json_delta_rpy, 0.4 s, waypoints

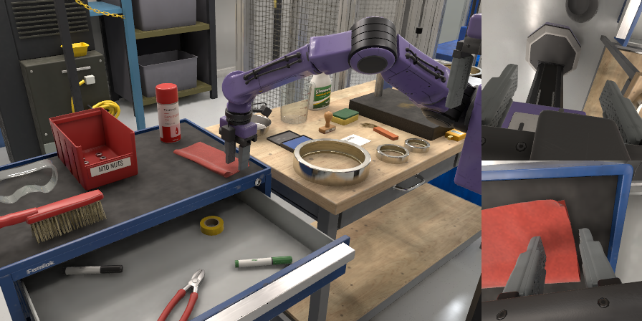R 433 -603 149, 1 -6 -100, -14 99 -6, 39. L 424 -14 474, 0 0 -100, 0 -100 0, 94. Camera 1040 226 683, -53 -71 -46, -80 60 0

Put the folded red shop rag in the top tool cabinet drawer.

{"right": {"position": {"x": -0.1, "y": -0.3, "z": -19.7}}, "left": {"position": {"x": 0.0, "y": -0.3, "z": 0.0}}}
